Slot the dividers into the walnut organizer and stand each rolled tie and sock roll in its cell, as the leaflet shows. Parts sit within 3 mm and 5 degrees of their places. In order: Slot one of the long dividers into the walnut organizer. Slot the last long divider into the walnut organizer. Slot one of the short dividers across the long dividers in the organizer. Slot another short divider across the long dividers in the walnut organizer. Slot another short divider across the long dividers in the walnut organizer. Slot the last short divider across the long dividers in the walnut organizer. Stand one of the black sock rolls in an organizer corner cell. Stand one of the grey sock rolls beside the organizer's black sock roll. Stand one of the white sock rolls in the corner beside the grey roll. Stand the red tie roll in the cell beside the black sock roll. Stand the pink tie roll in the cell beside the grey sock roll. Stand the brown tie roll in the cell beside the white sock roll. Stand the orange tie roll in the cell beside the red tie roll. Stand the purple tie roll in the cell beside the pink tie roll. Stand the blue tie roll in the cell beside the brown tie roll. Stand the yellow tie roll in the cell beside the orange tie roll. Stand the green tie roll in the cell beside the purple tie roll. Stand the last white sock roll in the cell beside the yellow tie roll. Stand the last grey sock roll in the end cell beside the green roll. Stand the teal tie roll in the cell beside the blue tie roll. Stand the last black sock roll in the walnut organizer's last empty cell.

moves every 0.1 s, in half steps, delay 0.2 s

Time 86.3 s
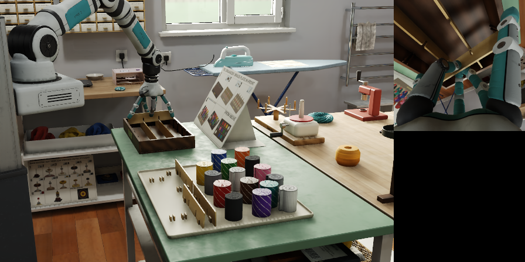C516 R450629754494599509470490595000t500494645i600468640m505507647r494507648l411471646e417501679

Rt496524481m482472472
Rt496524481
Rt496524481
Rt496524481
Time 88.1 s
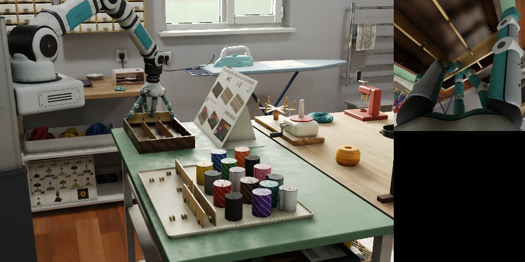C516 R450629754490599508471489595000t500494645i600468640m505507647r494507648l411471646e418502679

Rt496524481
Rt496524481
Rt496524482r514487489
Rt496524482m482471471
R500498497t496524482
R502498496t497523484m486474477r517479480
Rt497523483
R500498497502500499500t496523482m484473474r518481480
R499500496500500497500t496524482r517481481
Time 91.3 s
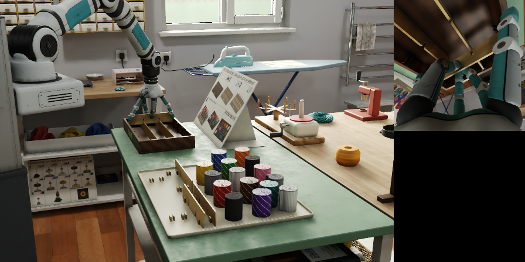C516 R450630754496599510470489595000t500493645i600468640m505506647r494507647l411471646e417500679

Rt496523483
Rt496523483
Rt496523483
Rt496523483
Rt496523483
Rt497520486m486476479r516483483
Rt499509495m494489493r507492494
Rt500499500m501500500r500501500
hold
Rt500500499m500500499r500500499
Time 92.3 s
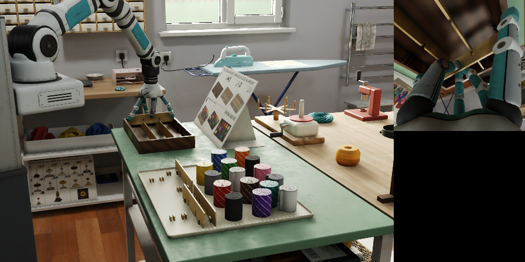C516 R450630754496599510470489595001t500493646i600468640m506507647r494507647l411471646e417500679

Rt500500499m500500499r500500499
Rt500499499m501501499r499501499
Rt500494499i503499498m503505499r497504499l494498497
Rt500493500i507498495l487496492
Rt500495501i509497493r498503500l482494488
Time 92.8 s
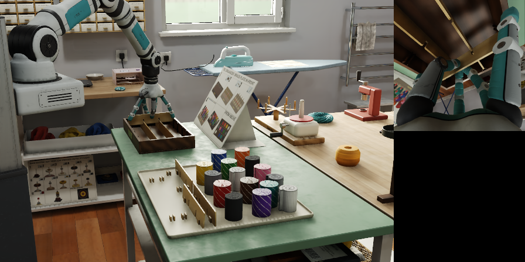C516 R451630754497599510470489595006t500490646i600468640m507509647r493509647l411471646e417500679

Rt500499501i508497494m500501500r500502500l486496490
Rt500500501i507498494l489497491
Ri505498495
Rl496499497
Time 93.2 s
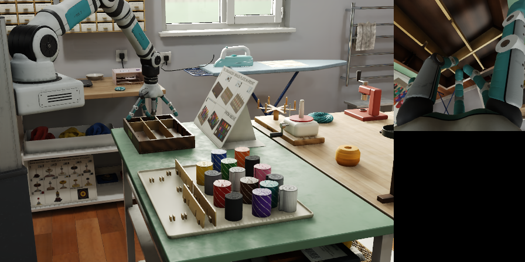C516 R450630754497599510470489595016t500484646i607465634m510513646r490512646l395466635e417500679

Rl497499498
Ri503499497
Ri503499498
hold
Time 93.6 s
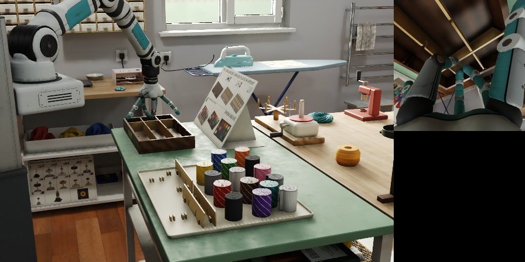C516 R450630754497599510470489595016t500484646i610464632m509512646r491513646l388464630e417500679

Ri502499498
hold
R502482489i501500499
R507464475t500501500r500499500
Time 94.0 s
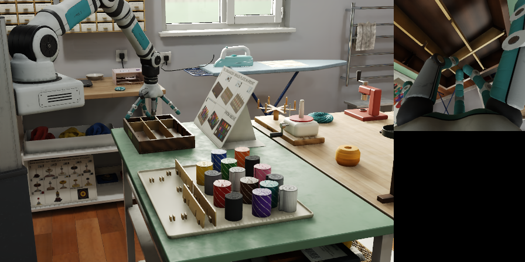C516 R450630754497599510470489595016t500484646i612463630m509512646r491513646l387464629e417500679

R513458456499506498500t500502499m499499499
R516464439497514500500t500507496i497501503m496495497r503495497l503501503
R515472428498522501500t500501500i501500500m499499500r501499500l500499500
R515478422498526501500t500503499i499500501m498498499r502497498l501500501
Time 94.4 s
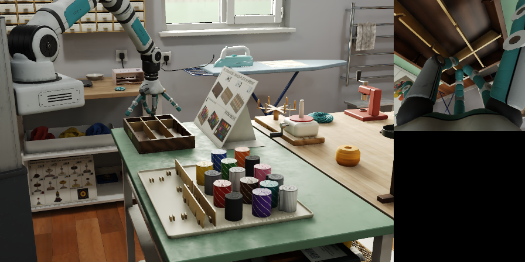C516 R452624749497599510471489595015t500485646i613463629m509512646r491512646l387464629e417494675

R516484417497528500500t500507496i497501503m496495496r505494496l503501503
R516486412497528500500t500498501i501500499m501502501r499501501l499500499
R515486408497528500500t500498501i502499498m500501501r500501501l499500499
R514486406497530500500t500501500i499500500m498498499r502499499l501500501
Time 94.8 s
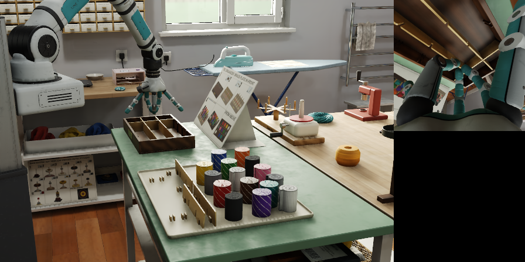C516 R456620733499600509489491599005t500490644i611464631m507509644r493509644l389464631e418484667

R513490402497530500500t500508496i496501504m495494496r505494496l504501504
R512492400497528500500t500496503i500500499m501502502r499502502l499500499
R512492397498528501500t500493504i504499496l496499496
R513492395497528502500i505498495
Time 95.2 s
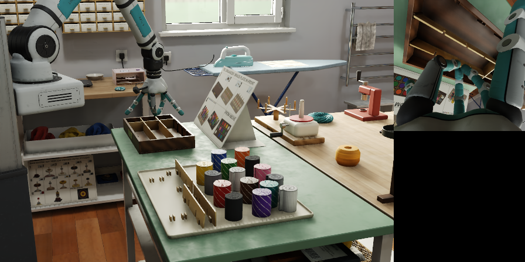C516 R459617713501600508511492599002t500492643i608465634m507507644r493507644l391464633e419475657

R514494393496528501500t500498501
R513494395497528500500r500501500
R514494396498528501500
R514496396498528501500
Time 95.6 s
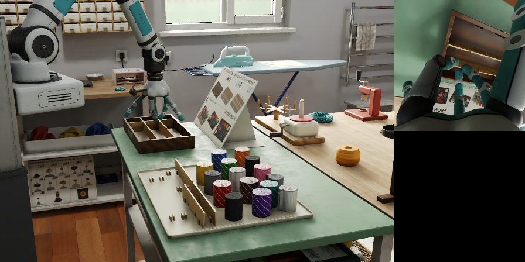C516 R463616691502600506532494594012t500486647i612463630m508511647r492511647l388463629e420469647

R515498398496528501500
R515498398496528501500
R516498399498530501500
R517498401498530501500
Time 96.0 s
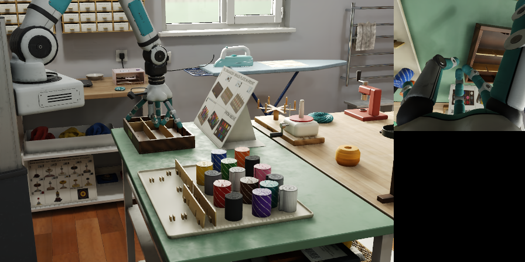C516 R466616668502600505551495586012t500486647i612463629m508511647r492511647l387463629e422465636

R516500402496528501500
R517500404496528501500
R517500401498528501500
R518500398498528501500
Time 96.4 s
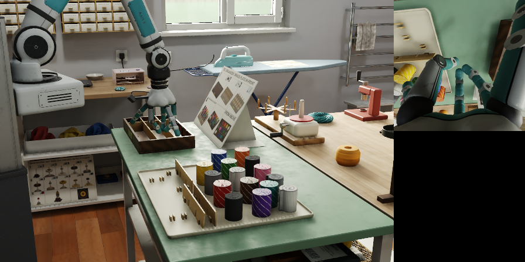C516 R470616647502600503569496572012t500486647i612463629m508511647r492511647l387463629e424463626

R517500397498528501500
R517502397497528502500
R518502396497528502500
R518502398498528501500
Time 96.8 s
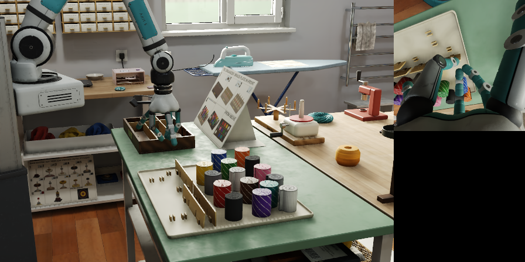C516 R474616626501600502583498556012t500486647i612463629m508511647r492511647l387463629e427463616

R518504398498528501500
R518504398496528501500
R520504402497520500500
R523506405
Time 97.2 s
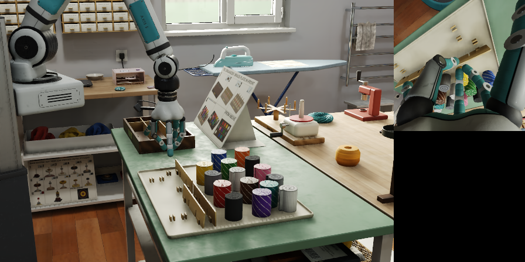C516 R479617603500600502593499537012t500486647i612463629m508511647r492511647l387463629e430465605

R522508408498502501500
R524508411
R527508414
R528510416
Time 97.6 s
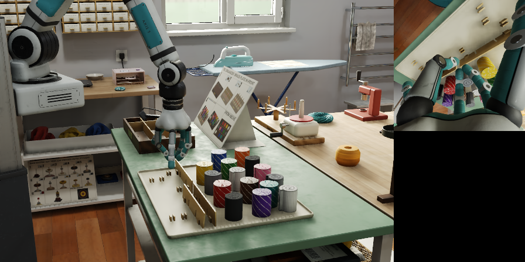C516 R484618582500600501596500529012t500486647i612463629m508511647r492511647l387463629e433468594

R529512420
R531512426
R532520438
R530530449
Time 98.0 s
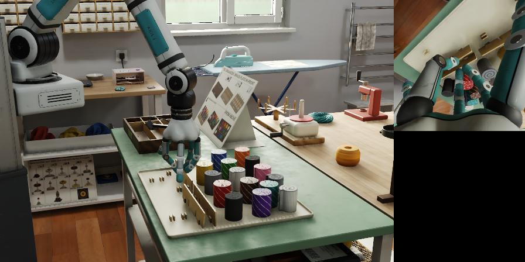C516 R490621564499600501596501529012t500486647i612463629m508511647r492511647l387463629e437474585

R522534462
R516532474
R507520485
R502506496
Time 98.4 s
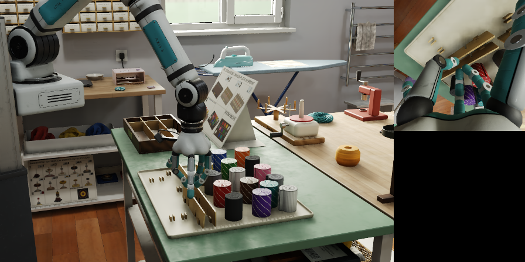C516 R497627552499600501596501529012t500486647i612463629m508511647r492511647l387463629e442483578

hold
hold
hold
hold
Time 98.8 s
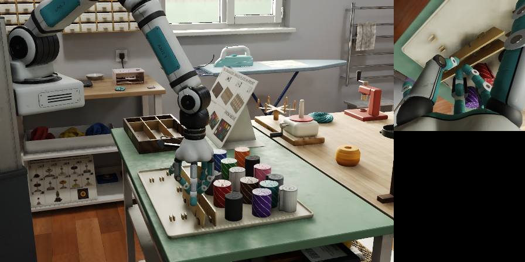C516 R498630551499600500596501529012t500486647i612463629m508511647r492511647l387463629e444485576

hold
R495498504
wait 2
R498498501
hold
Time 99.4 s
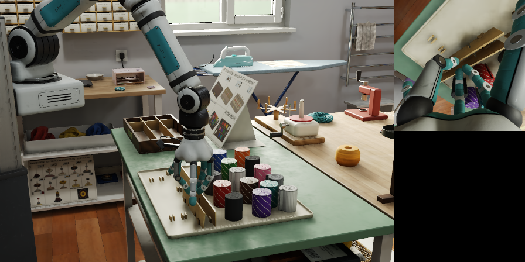C516 R498630551499600500596501529012t500486647i612463629m508511647r492511647l387463629e444485577

R498500501
R498502501
R498504501
R498508501
R497510500
R497508500
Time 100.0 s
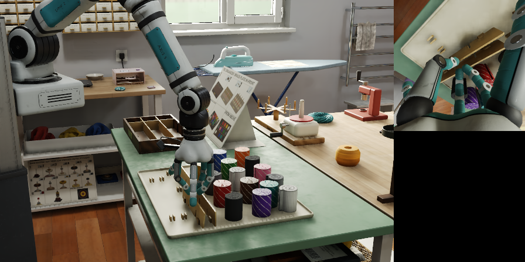C516 R498631551499600500596501529012t500486647i612463629m508511647r492511647l387463629e444486576

R498508501
R498510501
R497510502
R498508501
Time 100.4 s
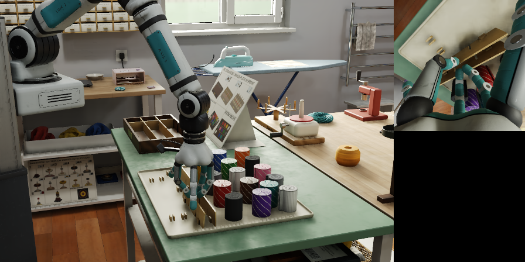C516 R498633551499600500596501529012t500486647i612463629m508511647r492511647l387463629e445487576

R498508501
R497510500
R497510500
R498506501
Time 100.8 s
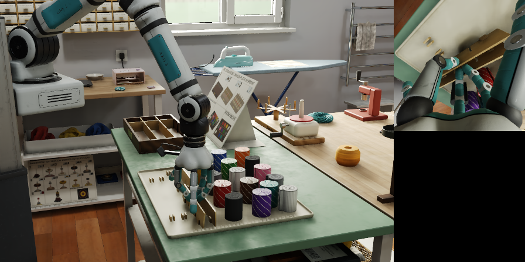C516 R498636551499600500596501529012t500486647i612463629m508511647r492511647l387463629e446489576

R498504501
hold
R498498501m500501500
Rr499502501
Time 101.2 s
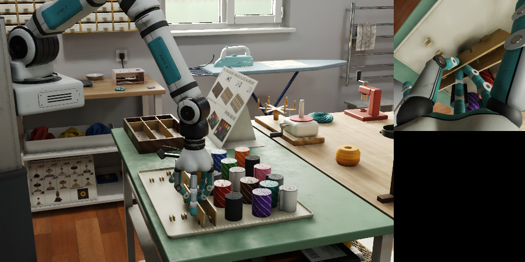C516 R498637551500600500596500529011t500486647i612463629m508510647r492510646l387463629e447490575

hold
R497498502r499501500
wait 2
Rt500503500m499498500r501499501
Rt500506500m497496500r503497501
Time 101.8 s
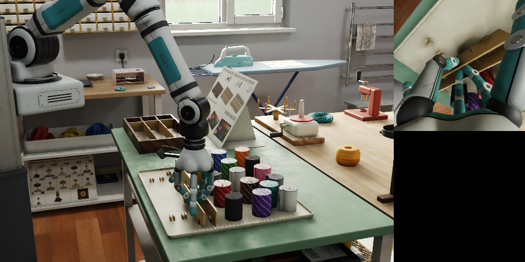C516 R498637551499600500596500529012t500486647i612463629m508511647r491511646l387463629e447490575

Rm497496500
Rt500501499m497496499r504495499
Rm495494502r505494501
Rt500502498m495494501r506494501
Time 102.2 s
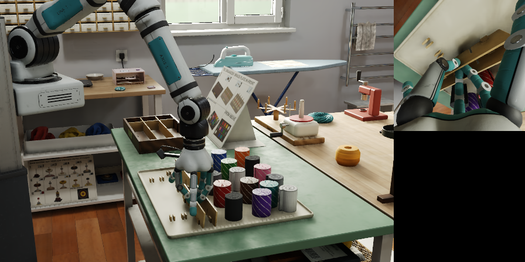C516 R498637551499600500596501529006t500489648i612463629m507508647r493509648l387463629e447490575

Rt500515492i498501503m492491491r508491491l503501503
Rt500524484i495502504m487484481r514484481l506502505
Rt500529479i494502505m483481476r516480476l506502505
Rt500526481i494502505m484481480r516480480l506502505
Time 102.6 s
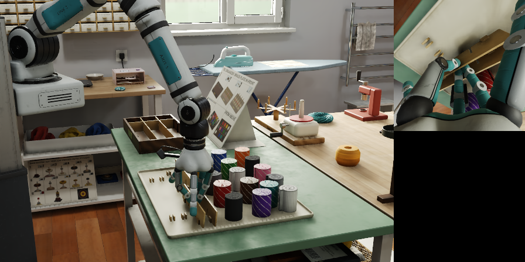C516 R498637551499600500596501529001t500490646i611464630m506505649r494505649l388464630e447490575

Ri494502505r515480481l506502505
Ri494502504l506502505
Ri494502504l506502504
Ri494502504l506502504
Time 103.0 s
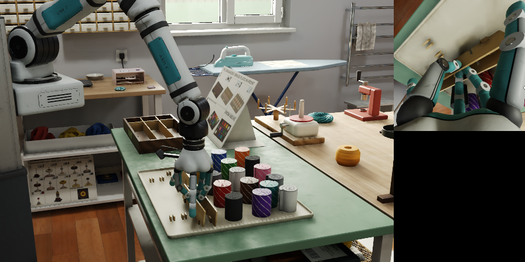C516 R498637551499600500596501529000t500493645i604466637m506507647r495506647l396466636e447490575

Ri494502504l507502504
Ri493502504l507502504
Ri493502504l506502504
R501494502i494502503m485480481l505502503
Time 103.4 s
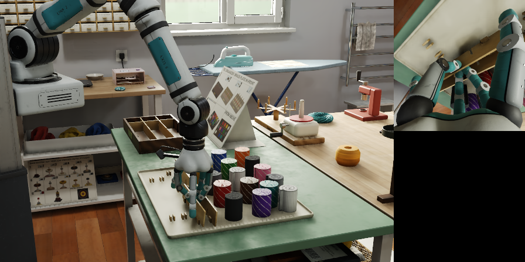C516 R498637551499600500596501529000t500493645i596468641m506507647r495507647l404469641e447490575

R501486502
R503480500l501500500
R502478499
R500478500m485479481l501500500
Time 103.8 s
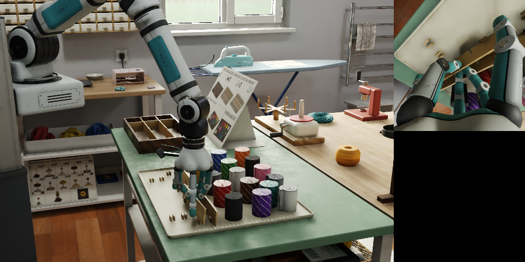C516 R498636551499600500596501529000t500494645i590471645m506507647r495507647l409471645e446489575

R498478501
R497474502
R494464505
R491450509
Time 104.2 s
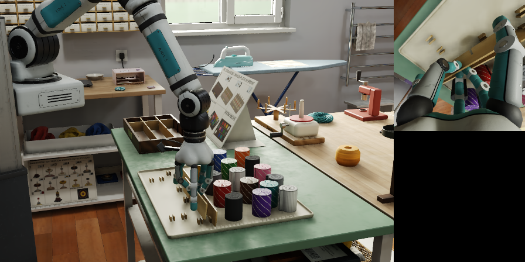C516 R498632551499600500596501529000t500494645i590471645m506507647r495507647l410471645e445487576

R488440514
R484440519
R481458528
R481478538
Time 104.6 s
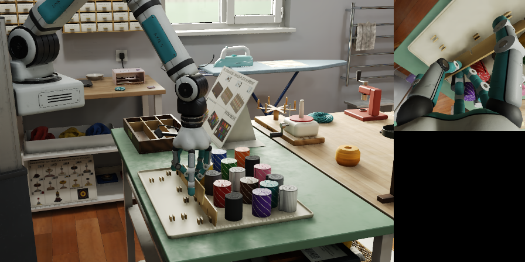C516 R497621553500600500596500529000t500494645i590471645m506507647r495507647l410471645e440480579

R480488551500496500500
R480490561502492499500
R479488570502484499500
R479488577502478499500
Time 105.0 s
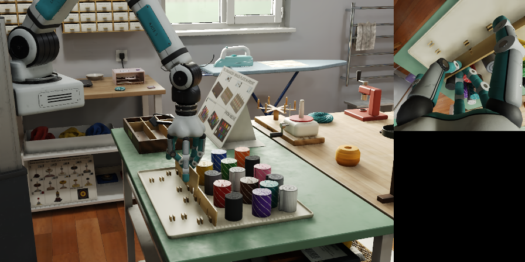C516 R493616562500600500595500530000t500494645i590471645m506507647r495507647l410471645e436473584

R479490584502476499500
R480492591502476499500
R480492596502476499500
R480492598502476499500
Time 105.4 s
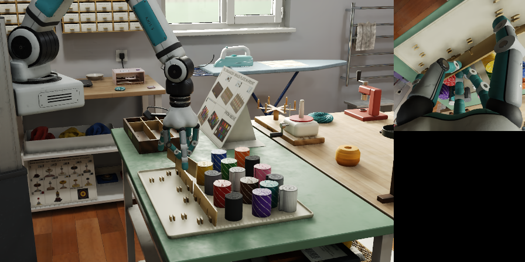C516 R488614579501600501589499545000t500494645i590471645m506507647r495507647l410471645e432468592

R479494601503476498500
R478496602504476499500
R478494602503476500500
R479494601503476500500
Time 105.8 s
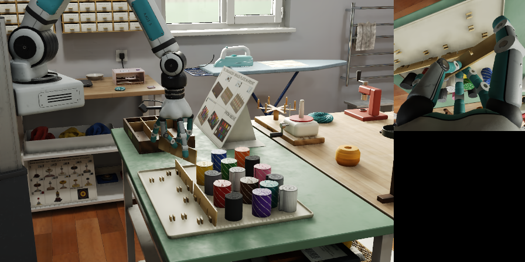C516 R484613601502600502580498560000t500494645i590471645m506507647r495507647l410471645e429464603

R480496598504476499500
R482496594503476498500
R481496590503476498500
R482498587503476500500
